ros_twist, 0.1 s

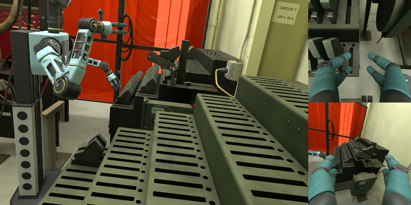R 403 -146 696, 56 83 -7, 82 -53 24, 112, tips 19 -66 131, 19 66 131, -19 66 131, -19 -66 131. L 455 463 209, 58 -12 -81, -21 -98 0, 36, tips 19 26 131, 19 -27 131, -19 -26 131, -19 26 131. Base. Camera 405 -1495 742, 18 93 -31, 98 -15 11

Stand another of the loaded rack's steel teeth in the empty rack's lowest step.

right_twist: {linear: {x: -0.003, y: -0.003, z: 0.001}, angular: {x: 0.00, y: 0.00, z: 0.00}}
right_gripper: {position: 0.112}
right_thumb: {thumb_x: 0.000, thumb_y: 0.000, thumb_z: 0.000}
right_index: {index_x: 0.000, index_y: 0.000, index_z: 0.000}
right_middle: {middle_x: 0.000, middle_y: 0.000, middle_z: 0.000}
right_ring: {ring_x: 0.000, ring_y: 0.000, ring_z: 0.000}
left_twist: {linear: {x: 0.000, y: 0.000, z: 0.000}, angular: {x: 0.00, y: 0.00, z: 0.00}}
left_gripper: {position: 0.036}
left_thumb: {thumb_x: 0.000, thumb_y: 0.000, thumb_z: 0.000}
left_index: {index_x: 0.000, index_y: 0.000, index_z: 0.000}
left_middle: {middle_x: 0.000, middle_y: 0.000, middle_z: 0.000}
left_ring: {ring_x: 0.000, ring_y: 0.000, ring_z: 0.000}
cmd_vel: {linear: {x: 0.047, y: 0.187}, angular: {z: 0.00}}
